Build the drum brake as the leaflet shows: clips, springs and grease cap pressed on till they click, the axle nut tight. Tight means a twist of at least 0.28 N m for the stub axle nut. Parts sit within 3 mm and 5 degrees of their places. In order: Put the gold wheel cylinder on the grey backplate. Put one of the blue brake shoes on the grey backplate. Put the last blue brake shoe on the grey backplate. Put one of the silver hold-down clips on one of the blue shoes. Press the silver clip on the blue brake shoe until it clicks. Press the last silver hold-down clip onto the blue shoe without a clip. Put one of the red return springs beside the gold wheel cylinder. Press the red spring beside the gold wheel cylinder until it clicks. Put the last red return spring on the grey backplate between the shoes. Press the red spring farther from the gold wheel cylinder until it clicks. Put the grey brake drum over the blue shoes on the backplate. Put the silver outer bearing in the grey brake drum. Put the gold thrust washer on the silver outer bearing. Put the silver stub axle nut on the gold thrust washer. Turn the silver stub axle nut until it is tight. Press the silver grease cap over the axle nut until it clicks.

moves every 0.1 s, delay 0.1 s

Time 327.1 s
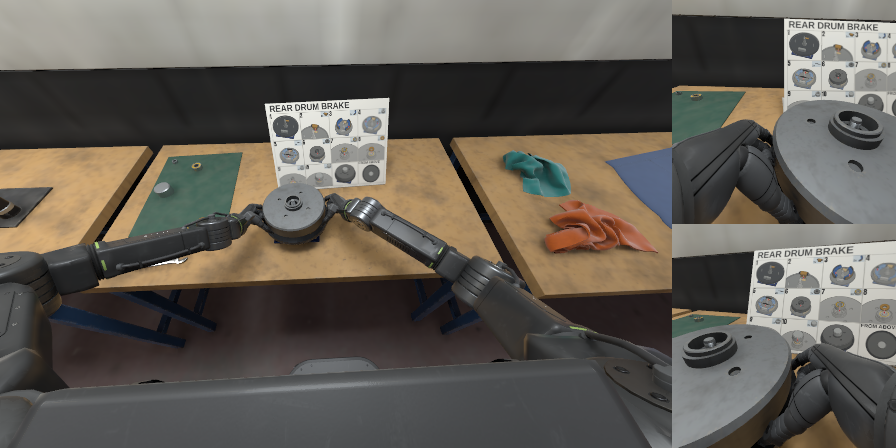C555 R489642365434575504501496600050t509497604i512583605m505537563r492534555l482532550e573604287 L449642357561576523537499407051t502503603i509414604m505464561r492466554l482467549e387573274 E497554

R495493497501498489500 L507495500496501510500e509483520
R495493497501498490500 L506495500497501510500e508486517
R496493497501498493500 L505495500497501508500e507491513
R497494497501498495500 Le506493510
L504495499
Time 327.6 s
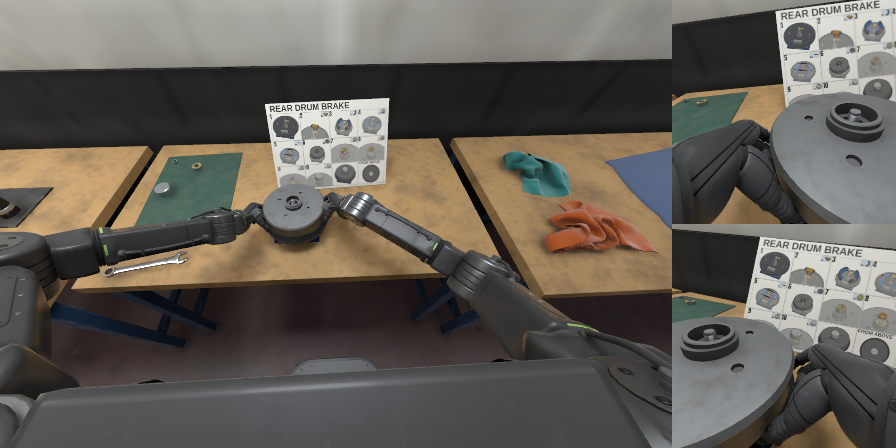C555 R490643365446584503501498600050t511497604i514583605m505537563r492534555l482532550e571603290 L448642357551584519537498407051t504502604i509415604m505464561r492466554l482467549e389568280 E497554

R498494498 L503495499499501502500
R499494498i506490502 L502495499
L501495499
R500494498i505491502 L501495499
R500493498i505493502 L500495499
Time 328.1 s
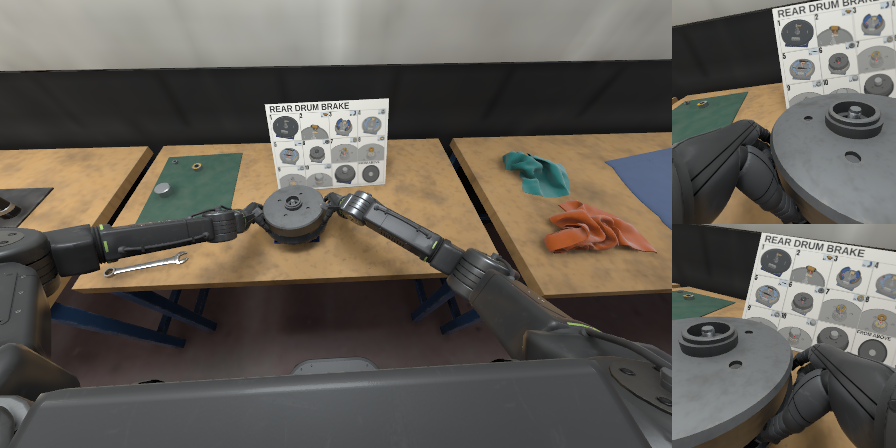C555 R490643365448585502501498600048t514498605i515580606m505537563r492534555l482532550e571602290 L448643357549585517537498407051t506503604i509415604m505464561r492466554l482467549e389568280 E497554

R502493498t502501500i505494501 L498494498
R504492498i504495501 L497493498
R506491499i504496500 L495492498
R507490499t502500500i504497500 L493492498500500500500t507499501i502502501
R507491500i503499500 L493492498
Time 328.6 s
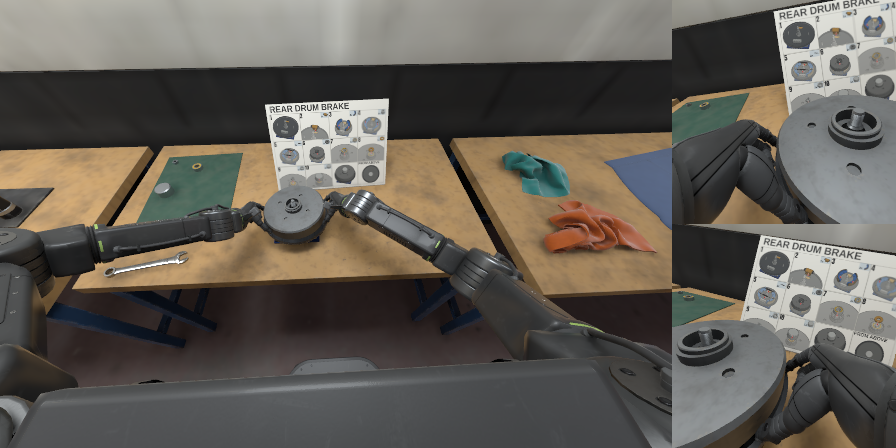C555 R492642365448585503500497600047t513498605i517578607m505537563r492534555l482532550e572602291 L446641357549586517536498407052t507504604i511417605m505464561r492466554l482467549e388567280 E497554

R506492501t500499500i501501500 L493492498
R505494501t498498500i499502500 Lt503500500i500499500m500500501r500500501l501500501
Ri496504499 L498496499t501500500
Rt498499500i495504499
Ri495503499
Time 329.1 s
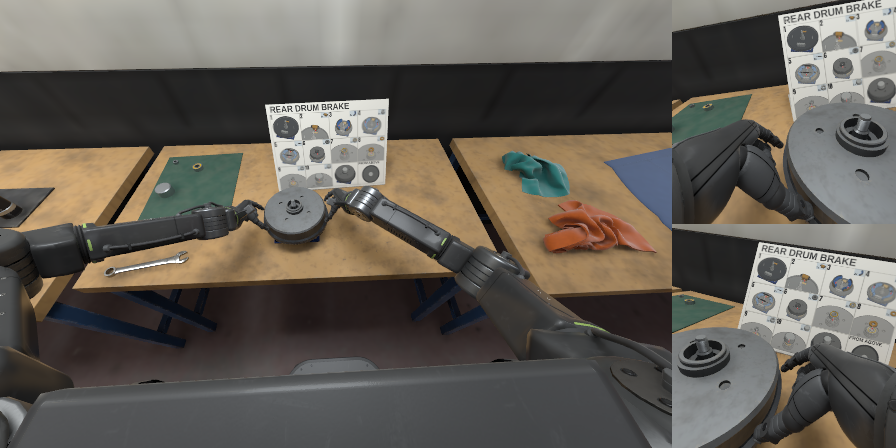C555 R494639366448585503500497600049t514496605i518579606m505537563r492534555l482532550e574601291 L444639357549586517536498407051t513504605i513417606m505464562r492466555l482467549e386565279 E497554

hold
hold
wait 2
R502499498
L501498499
hold
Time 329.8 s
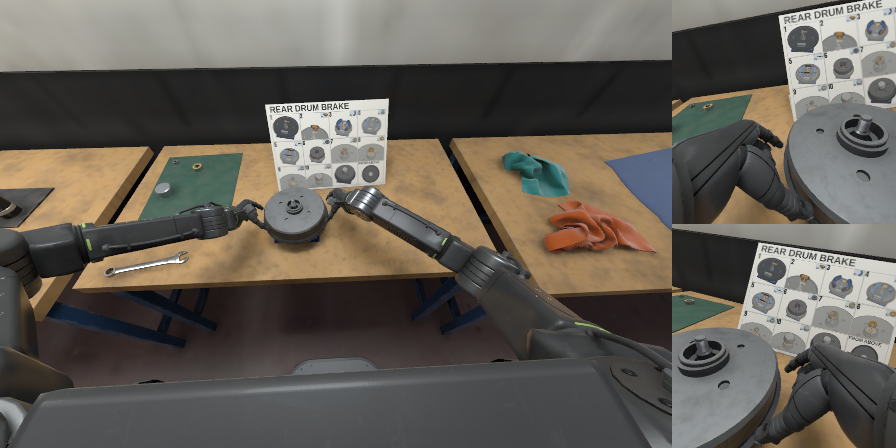C555 R494639366448585503500497600051t513496605i513582605m505537563r492534555l482532550e574601291 L444639357549586517536498407051t513504605i513417606m505464562r492466555l482467550e386565279 E497554

R501499499
L501499499
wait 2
R507491500 L495492497t500494500i500505500
R515482501 L489485496t500490500i500511500
R525476499 L480479497501499500500t500495501i500504501
R533475495500498500500e533484498 L474478498501498499500t501483500i501516500m500500498r500500499l500500499
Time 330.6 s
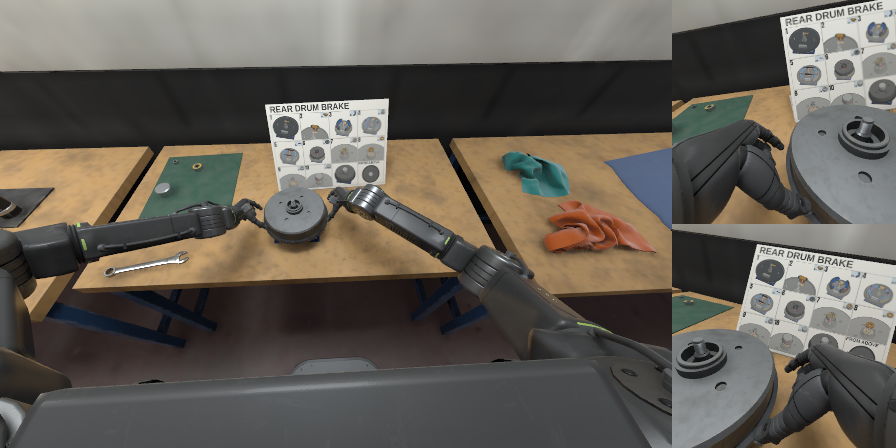C555 R496637366448585503500497600051t513496605i513582605m505537563r492534555l482532550e576600291 L442637357549586517537498407042t513498605i513423606m505464562r492466555l482467550e385563278 E497554

R546477487500496500500 L462483503502494496500t500497499i500501499m500499500r500501501l500500501
R557480479499494501500 L452489508504490493500t500501499i500497499m500500501l500500501
R566482473499492501500 L445493511505487492500t500502499i500500499m500500501r500500501e490500482
R569483469499491501500 L445496512506486492500t500502500i500500499e492502484
R571483468498491501500 L454497510505488494500
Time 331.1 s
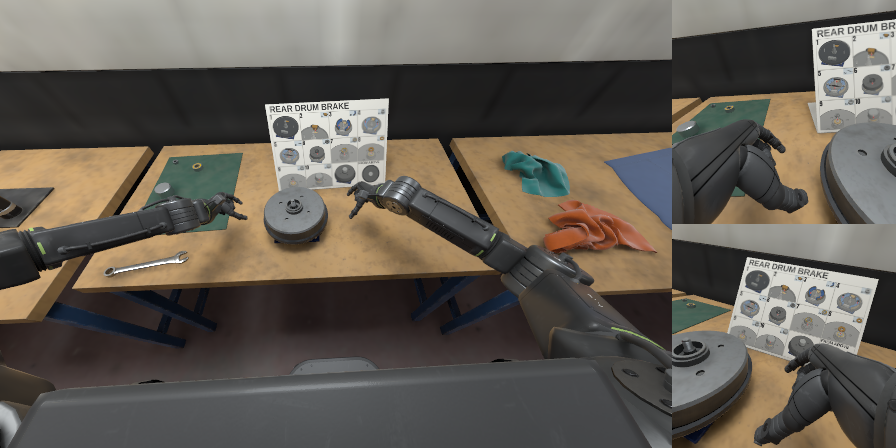C555 R514628361447585500495497600051t513496605i513582605m505537563r492534555l482532550e595593286 L426631359552582525545499411034t513492604i513428606m505463562r492466556l482467550e380560270 E497554

R571484468498491501500 L465498507504491495500t499502500
R571483468498491501500 L479498504i500499500
R572483468498491501500
R572483468499491501500
R572483468499492502500
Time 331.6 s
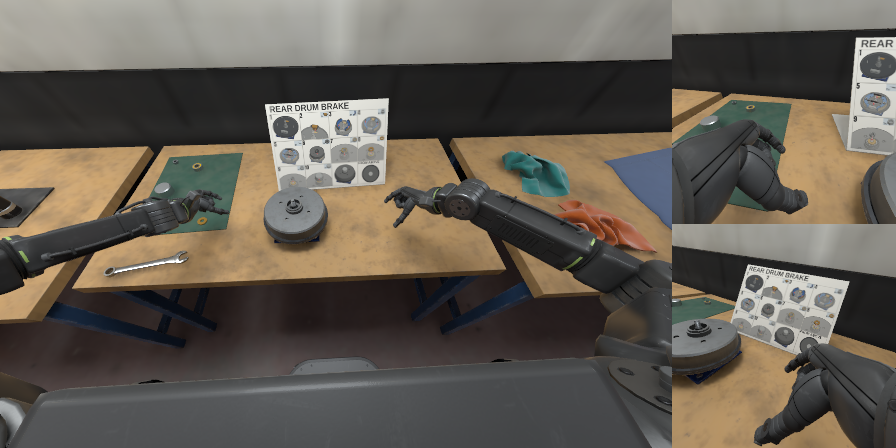C555 R542622348447585492482498598051t513496605i513582605m505537563r492534555l482532550e617576270 L413630363554577535555499416035t512493604i513428605m505463562r492466556l482467550e378561267 E497554

R571483468499492502500
R570482469499492501500 L500500499
R568483470499492501500
R564483472499492501500
R553486477499493501500
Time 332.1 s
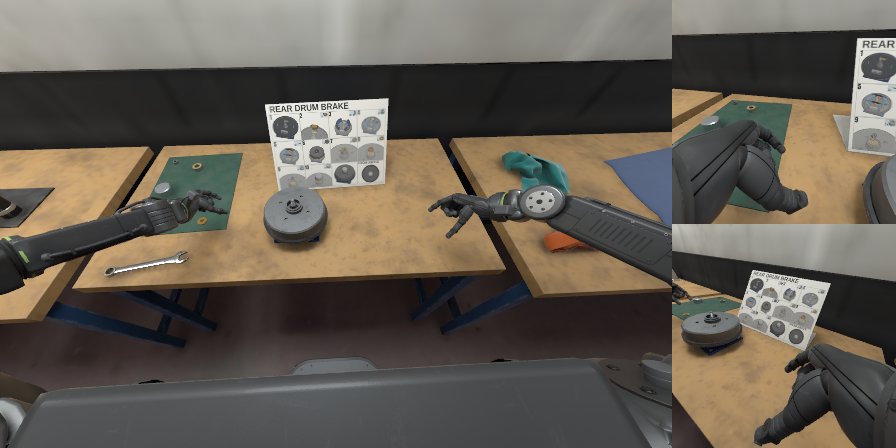C555 R571615335447584485472499596051t513496605i513582605m505537563r492534555l482532550e627558253 L412630363554577535555500417035t512493604i513428605m505463562r492466556l482467550e378561267 E497554

R540489483500494501500
R525493489
hold
hold
hold
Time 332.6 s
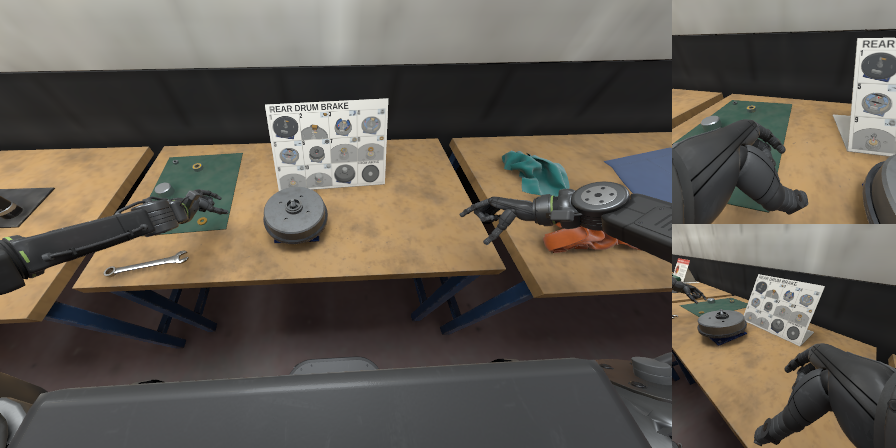C555 R586611329448583481465499594051t513496605i513582605m505537563r492534555l482532550e628549248 L412630363554577535555500417035t512493604i513428605m505463562r492466556l482467550e378561267 E497554

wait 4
R499500499 L499500499
hold
hold
R500500498
hold
hold
hold
B501502499
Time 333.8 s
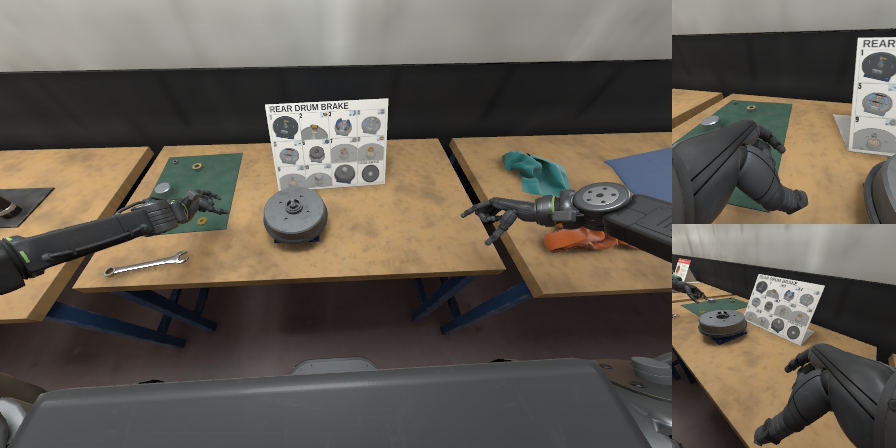C555 R586612328448583481465499594051t513496605i513582605m505537563r492534555l482532550e628548247 L412630363554577535555500417035t512493604i513428605m505463562r492466556l482467550e378561267 E497554

B504508498
B509516496
B514524494
B519532492
B523540491
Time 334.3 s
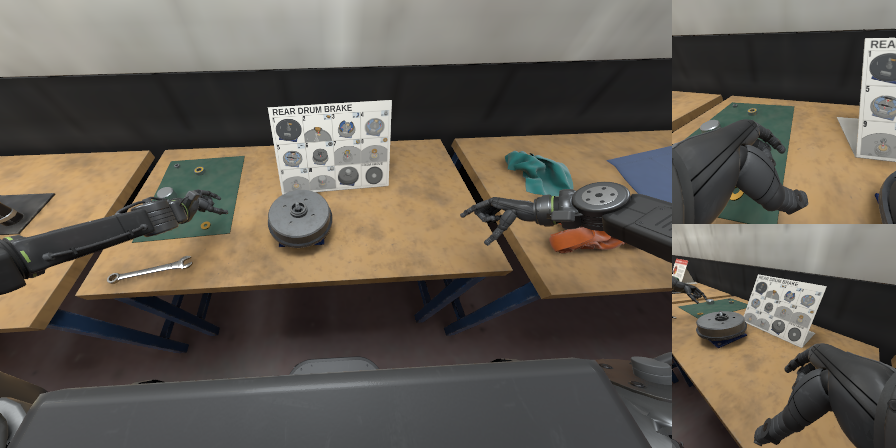C555 R586612329447583481465499594051t513496605i513582605m505537563r492534555l482532550e629549248 L412630364553577535555500417035t512493604i513428605m505463562r492466556l482467550e378561266 E497554

R498499500 B526546489
B528550488
B531554487
B533557486
B534559485
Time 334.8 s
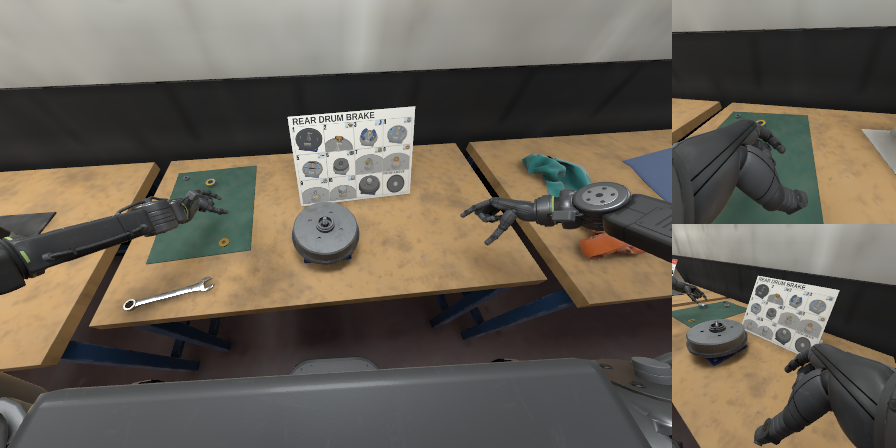C555 R586612329448583481465499594051t513496605i513582605m505537563r492534555l482532550e631549247 L412630364553577535555500417035t512493604i513428605m505463562r492466556l482467550e380561265 E497554

B534559485
B534558486
B532555487
B530552487
B528548488
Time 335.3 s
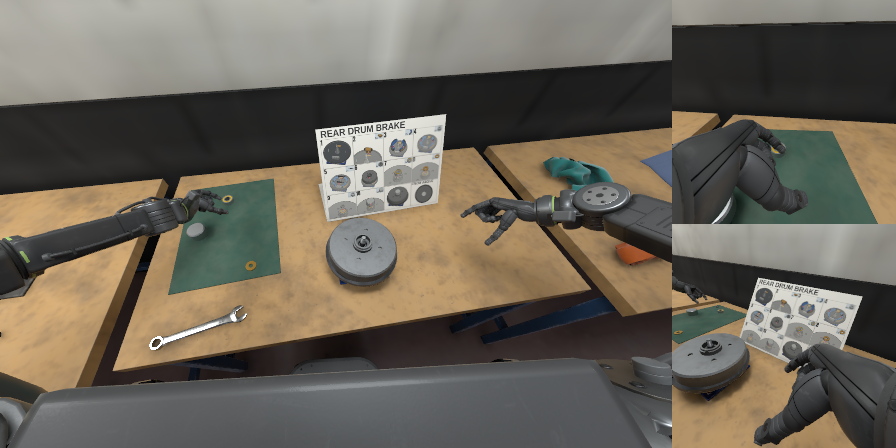C555 R586611328448583481465500594051t513496605i513582605m505537563r492534555l482532550e632549246 L413630363554577535555500417035t512493604i513428605m505463562r492466556l482467550e381561265 E497554

B524542489
B520536491
B516529493
B512521495
B507512497
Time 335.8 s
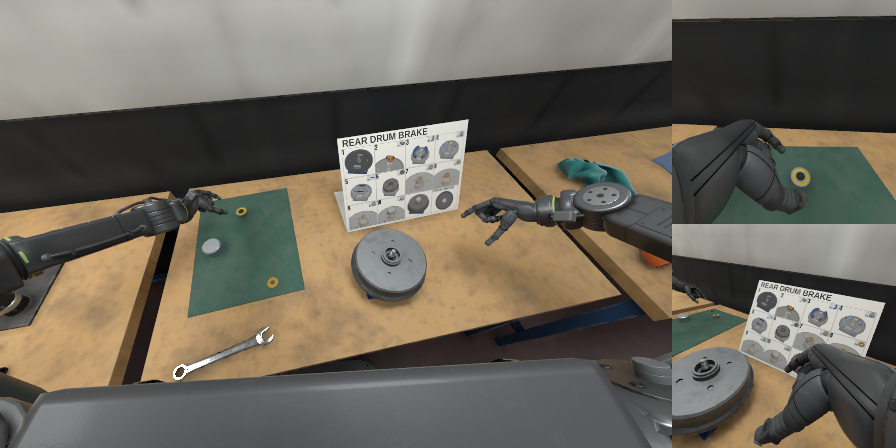C555 R587611328448583481465500594051t513496605i513582605m505537563r492534555l482532550e631548246 L413630363554577535555500416035t512493604i513428605m505463562r492466556l482467550e380561265 E497554

hold
hold
hold
hold
hold
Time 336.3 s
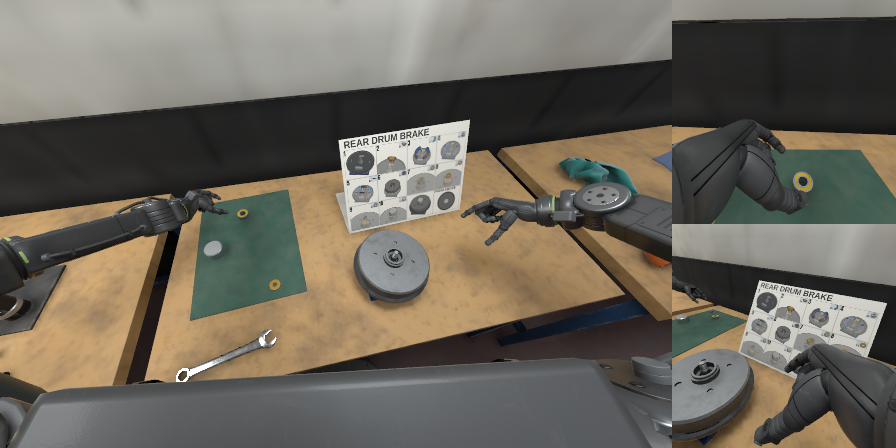C555 R586612328448583481465499594051t513496605i513582605m505537563r492534555l482532550e628548248 L412630363553577535555500417035t512493604i513428605m505463562r492466556l482467550e377561267 E497554

hold
hold
hold
L499509503501500499500
L498520508502500498500
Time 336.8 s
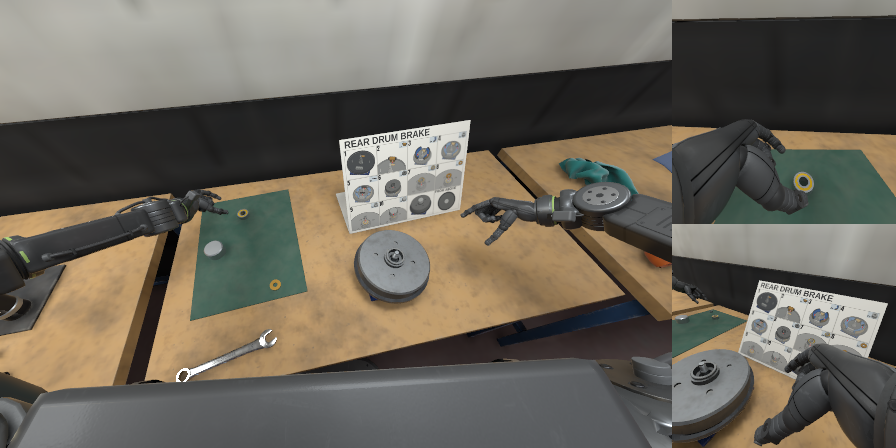C555 R586612328448583481465499594051t513496605i513582605m505537563r492534555l482532550e628549247 L412630363554577535555500417035t512493604i513428605m505463562r492466556l482467550e378561267 E497554

L497534514503500496500
L498543517504500495500
L502545517503499496500
L508541514
L511532511501499499500
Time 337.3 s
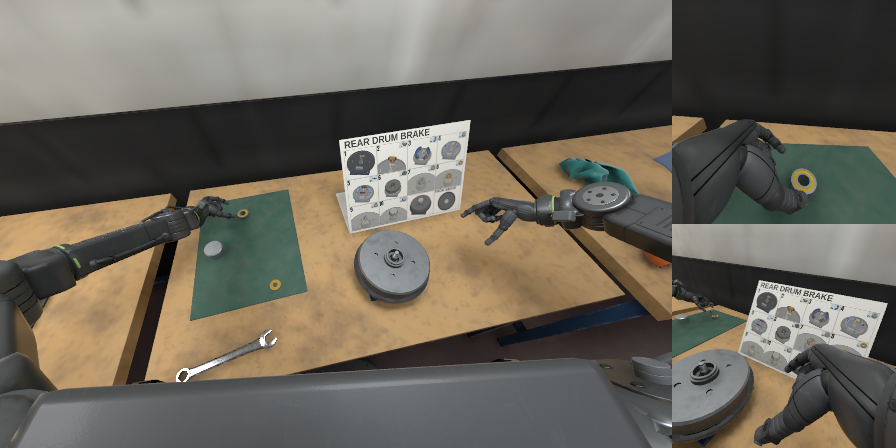C555 R586612328448583481465500594051t513496605i513582605m505537563r492534555l482532550e628549247 L412644370558573537555500416035t512494604i513428605m505463562r492466556l482467550e383572271 E497554

L512524508
L510518506
L509514505
L506510503
hold
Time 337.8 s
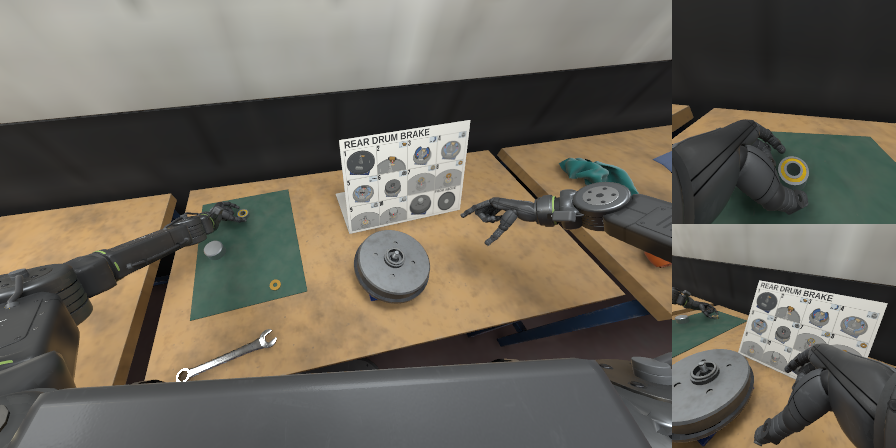C555 R586612328448583481465499594051t513496605i513582605m505537563r492534555l482532550e628548247 L416653373558572538555500417035t512494604i513428605m505463562r492466556l482467550e390582275 E497554

hold
hold
hold
L501500499t500495500i500506500
hold
L502500498t500495500i500506500
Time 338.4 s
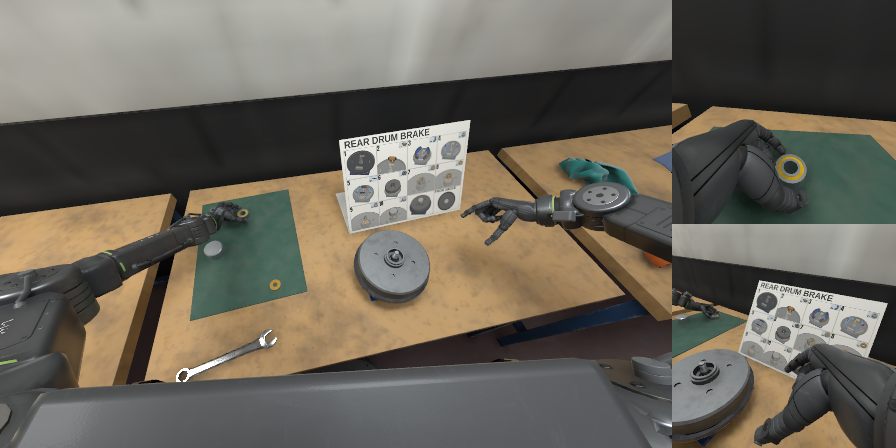C555 R586612328448583481465499594051t513496605i513582605m505537563r492534555l482532550e628548247 L417654374558572538555500417032t512491604i513431605m505463562r492466556l482467550e391584275 E497554

L502500498t500496500i500505500
L502500498t500496500i500504500
Lt500496500i500499500
Lt500496500
Lt500496500
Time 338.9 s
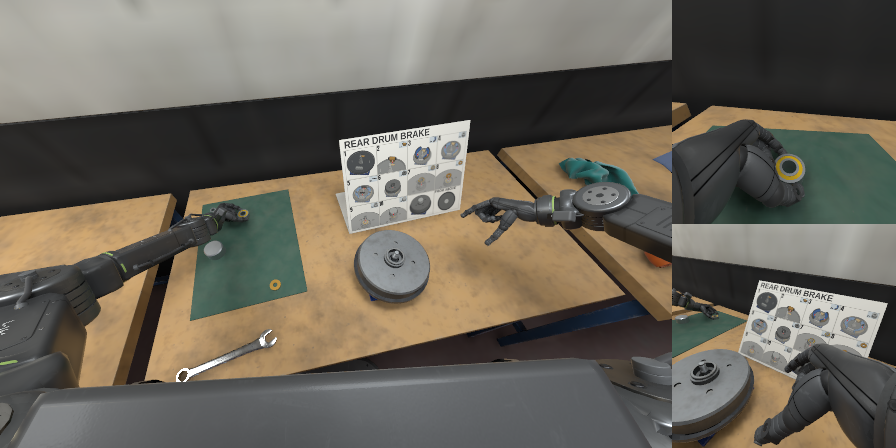C555 R586612328448583481465499594051t513496605i513582605m505537563r492534555l482532550e628548247 L418655373558572538555500417024t513485604i513435605m505463562r492466556l482467550e392584275 E497554

Lt500498500i500503500
Lt501492498i501510499m500500498r500500498l500500498
Lt501485496i501517497m500500497
Lt501483496i501517497r500500497
Lt501482496i502518496m500500497l501500498
Lr500500498
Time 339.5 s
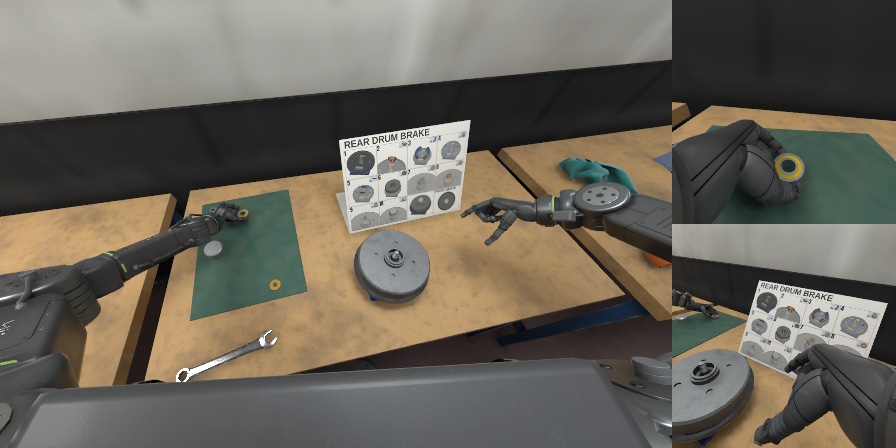C555 R586612328448583481465499594051t513496605i513582605m505537563r492534555l482532550e628548247 L418655373558572538555500417020t513482604i512437605m505463560r492466554l482467549e392584275 E497554

Lm500500497r500500498l501500498
Lr500500498l500500498
L500493500
L500482500m500500498r500500498l500500498
L503469498
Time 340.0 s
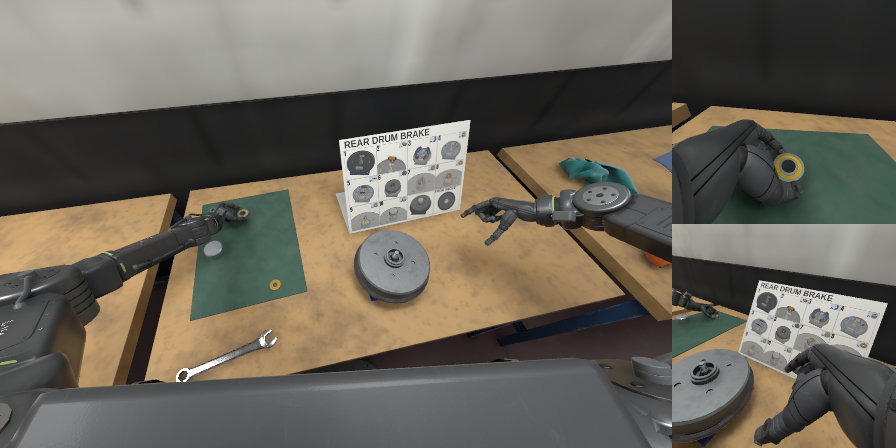C555 R586612328448583481465500594051t513496605i513582605m505537563r492534555l482532550e628548247 L418654373558572538555500417020t512482604i513437605m505463556r492466551l482467546e391584275 E497554

L510460494500501500500m500500498r500500498l500499498
L522454489500503500500e482466497
L536450483500505499500e483465496
L546448478500506499500t503483496m500499499r499499499l500499499e486468497
L552447476500507499500
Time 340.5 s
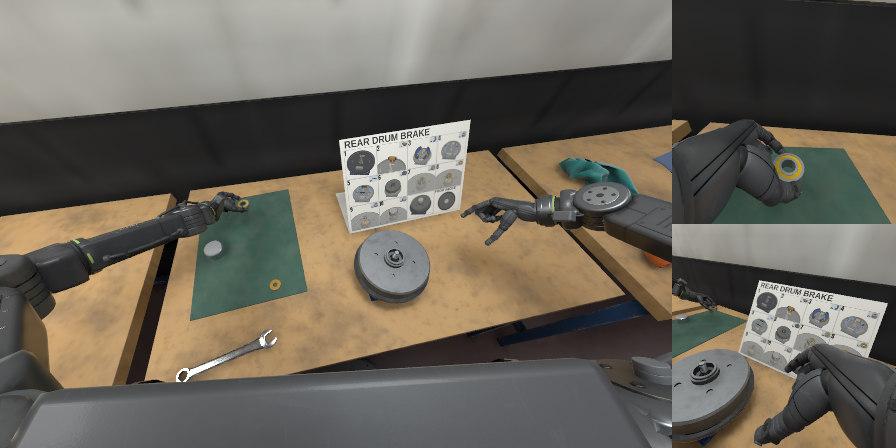C555 R586611328448583481465500594051t513496605i513582605m505537563r492534555l482532550e628548247 L426637370559572537553501415020t512482604i513437605m505463554r492466548l482466543e385573274 E497554

L555448475500508500500
L557451474500508500500
L561459472500510500500r500499499
L565471470500514500500e505490512
L569483469499518499500
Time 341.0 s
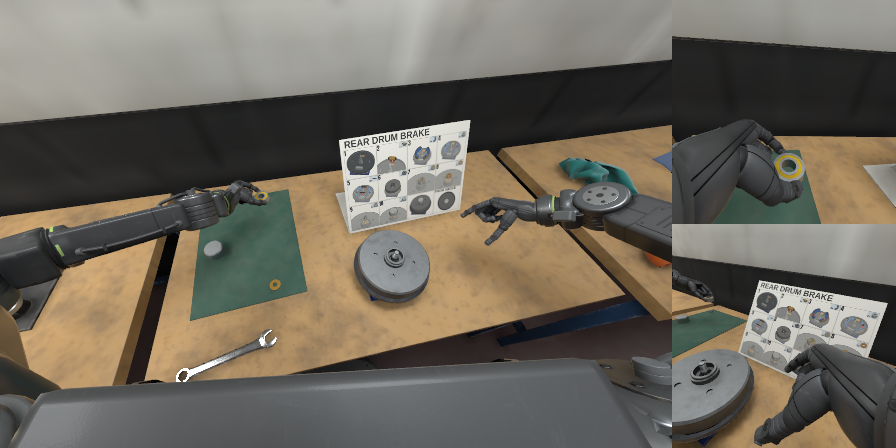C555 R586611328448583481465500594051t513496605i513582605m505537563r492534555l482532550e628548247 L449618360562572531544501410020t513482604i513437605m505462553r491465547l482465543e382564273 E497554

L571491469500519499500
L572496469500520499500
L573498469500520500500e523507528
L573499468500520500500e526506530
L572499468500519500500e531506532
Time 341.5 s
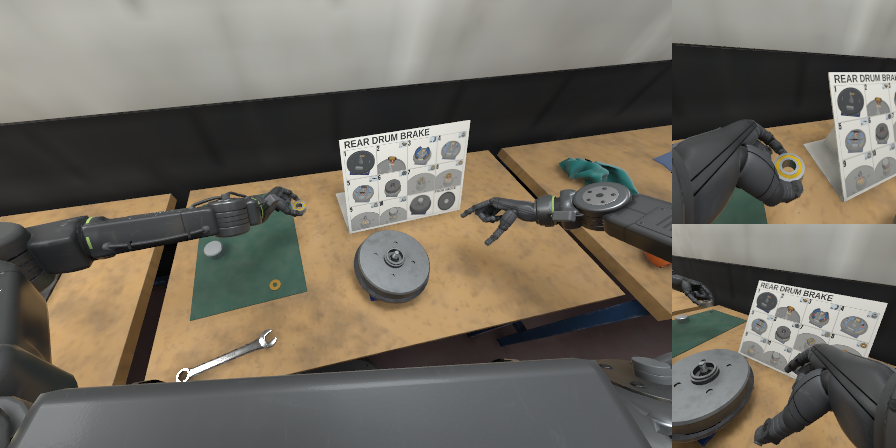C555 R586612328448583481465500594051t513496605i513582605m505537563r492534555l482532550e628548247 L478615347568572513519501402020t513482604i513437605m505462553r491465547l482465543e388565281 E497554

L572499468500519500500e534507532
L572499468500519500500e539506533
L570499469500519499500e542507531
L567500470500518499500e543505529
L559502473500516500500
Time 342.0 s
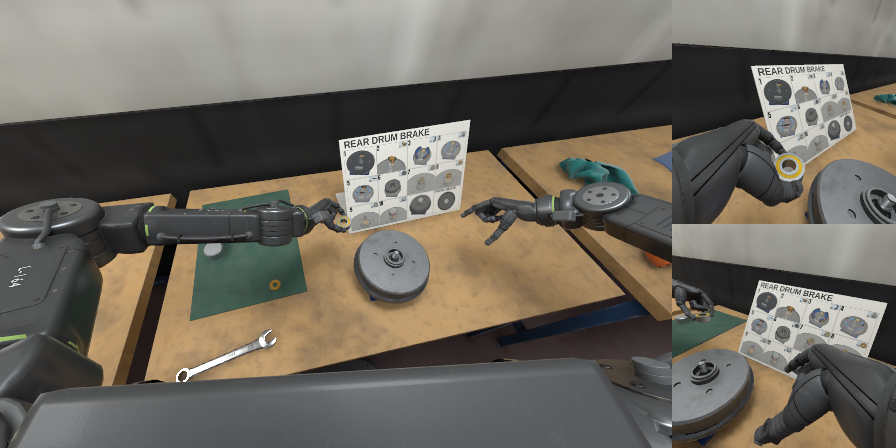C555 R586612328448583481465500594051t513496605i513582605m505537563r492534555l482532550e628548247 L507615334569572495492501400020t513482604i513437605m505462553r491465547l482465543e402568294 E497554

L549503477500512500500
L540505481500509500500
L535506483500506499500
L532508484500505499500
L531509485500504500500e529511508
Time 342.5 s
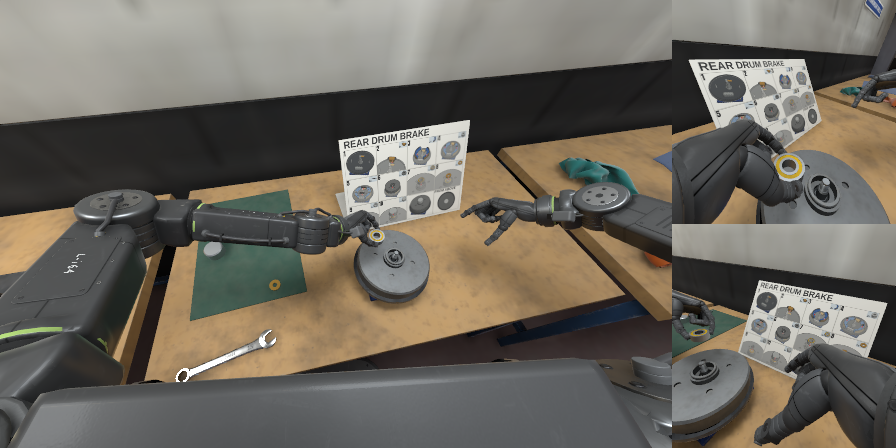C555 R586612328448583481465500594051t513496605i513582605m505537563r492534555l482532550e628548247 L526618325567572485477500403020t513482604i513437605m505462553r491465547l482465543e416571302 E497554

L530509486500504500500e528509507
L528508487500504500500e527508506
L521506489e521506504
L512504493e513505502
hold
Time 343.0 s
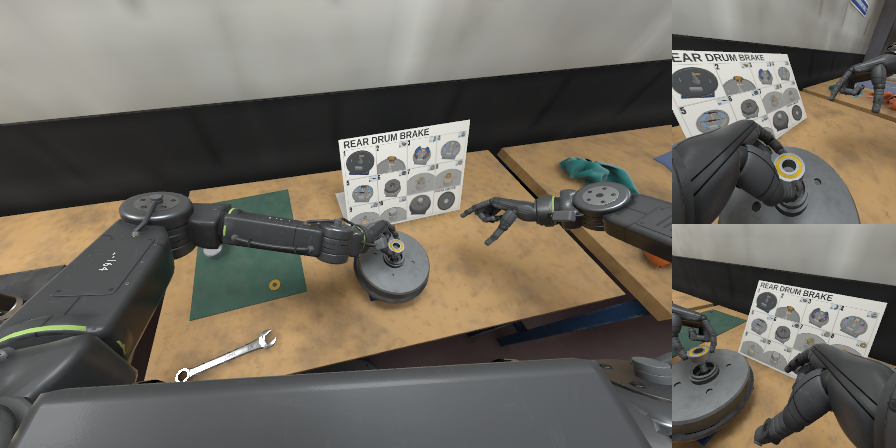C555 R586612328448583481465499594051t513496605i513582605m505537563r492534555l482532550e628548247 L537621320566572481472500404020t513482604i513437605m505462553r491465547l482465543e427575304 E497554

hold
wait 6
L498499499t501483496r500499500
hold
hold
hold
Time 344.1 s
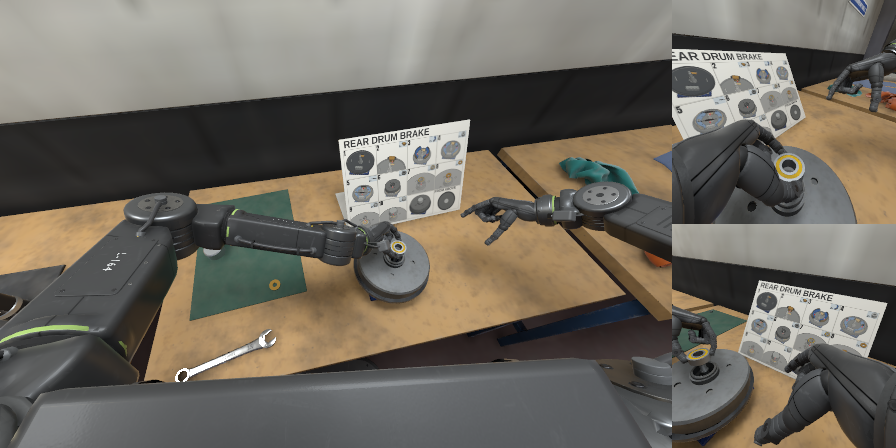C555 R586611328448583481465499594051t513496605i513582605m505537563r492534555l482532550e628548247 L538621320566572481472500404020t513482604i513437605m505462553r492464547l482465543e428576304 E497554

L499507498501501500500
L499514498
L499518498
L499517499
L499515499
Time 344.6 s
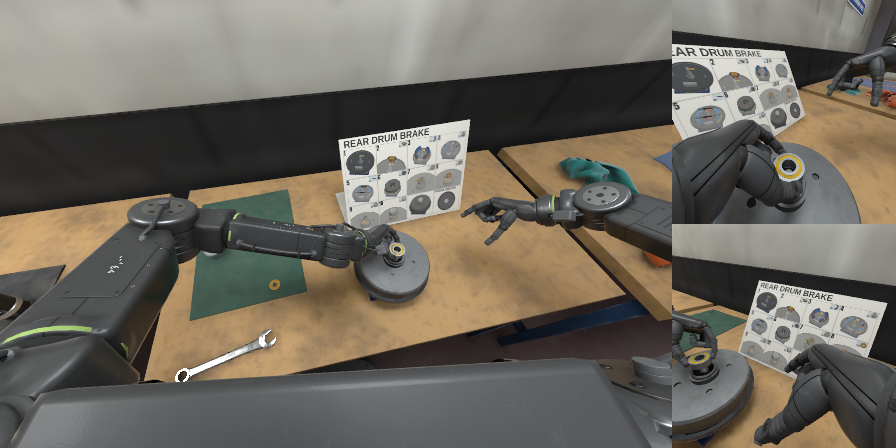C555 R586611328448583481465499594051t513496605i513582605m505537563r492534555l482532550e628548247 L538625320566572481471501404020t513482604i513437605m505462553r492464547l482465543e428578303 E497554

L499513499
hold
L499504499
hold
hold
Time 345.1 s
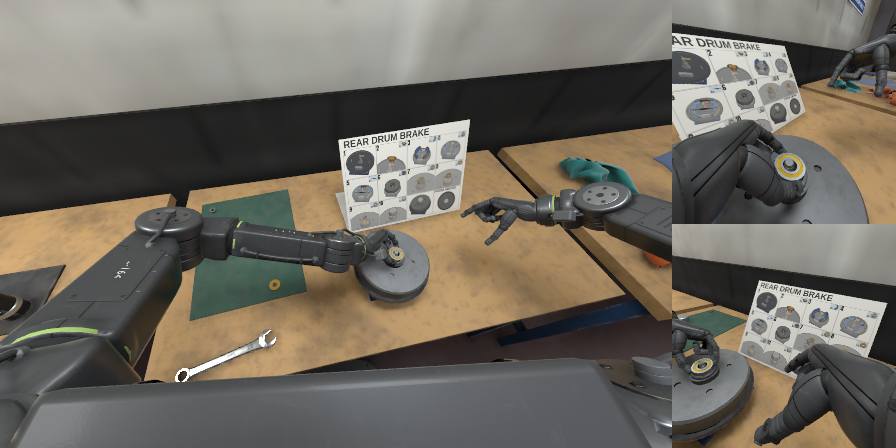C555 R586611328448583481465499594051t513496605i513582605m505537563r492534555l482532550e628548247 L538629320566572481471501404020t513482604i513437605m505462553r492464547l482465543e429582302 E497554

Lt500487497i501514497
Lt500496499i500505499
Lt500501500i500499500
Lt499501500
Lt499502500i500498500
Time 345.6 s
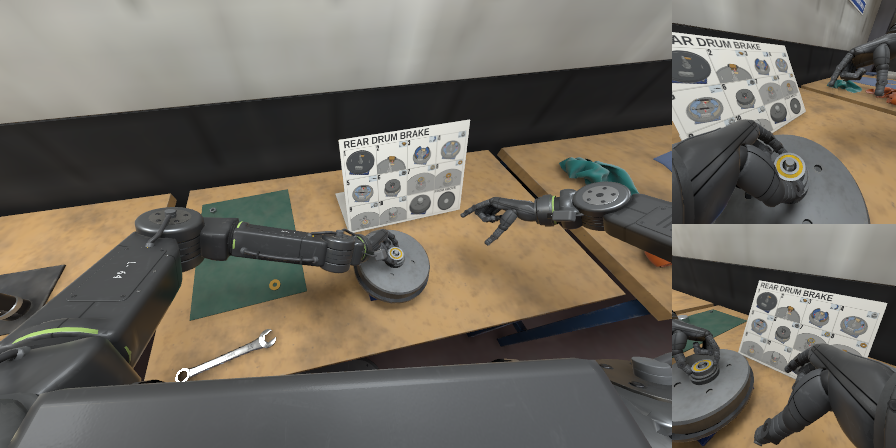C555 R586611328448583481465499594051t513496605i513582605m505537563r492534555l482532550e628548247 L538630320566572481471501404022t514483604i514436605m505462553r492464547l482465543e429582302 E497554

Lt499503500i500498500
Lt499508500i500495500m500500501r500501501l500500501
Lt498510500i499492500m500501504r500500503l501502502
L499500499t498509500m500500505r500501503l500501503
Lt499503500i499499500m500500505r500503504
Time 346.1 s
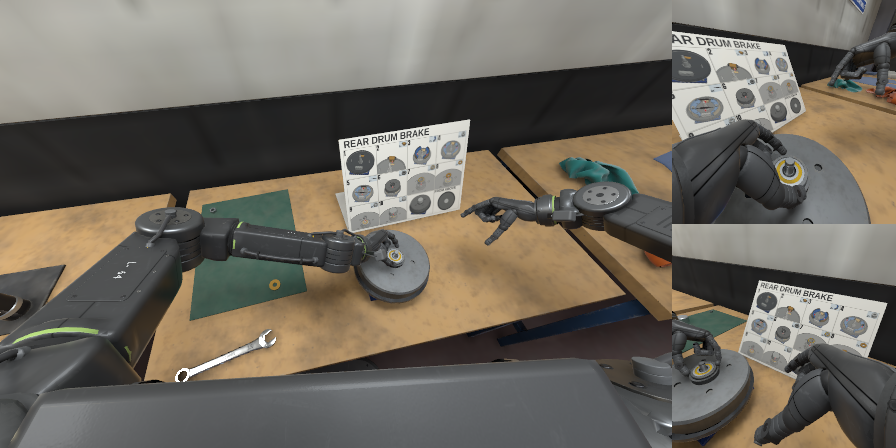C555 R586611328448583481465499594051t513496605i513582605m505537563r492534555l482532550e628548247 L538630320566572481471501404032t513490604i513430605m505463555r492464548l482466544e429582302 E497554

Lm500500505r500501505l500501505
Lt500498500m500501504r500500504
hold
Lr500500502
hold
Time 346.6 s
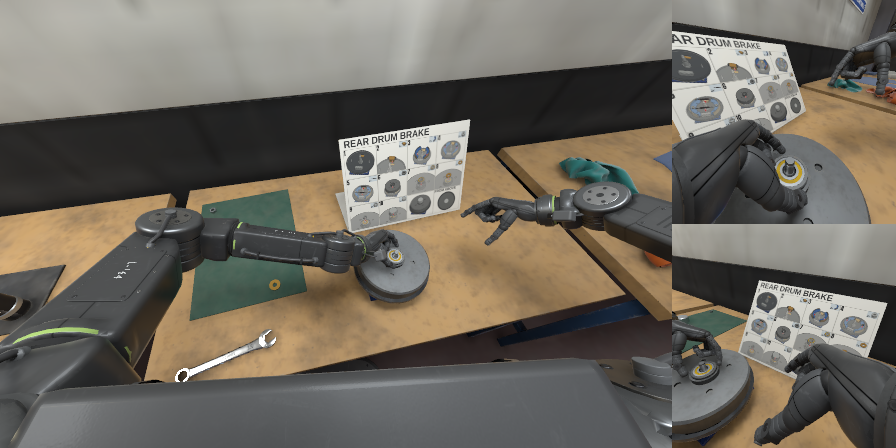C555 R586611328448583481465499594051t513496605i513582605m505537563r492534555l482532550e628548247 L538630320566572481471501404034t513492604i512429605m505464562r492466555l482468550e429582302 E497554

hold
L499488499e501489505
L499478499
L499471499
L499472499
L499480499
hold
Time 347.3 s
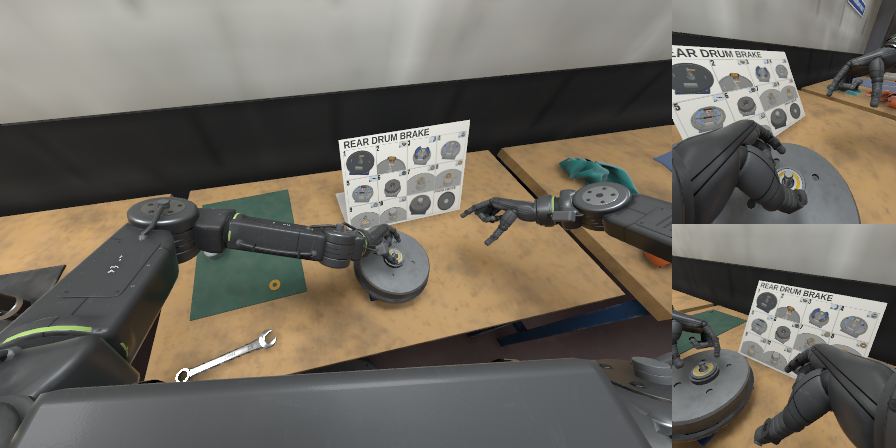C555 R586612328448583481465499594051t513496605i513582605m505537563r492534555l482532550e628548247 L538623320566572481471501404034t513492604i512429605m505464562r492466556l482468550e428577304 E497554

hold
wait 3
Lt500502501i500498501
Lt500508501i500492501
Lt500513500i500486499
Lt500515499i500486498
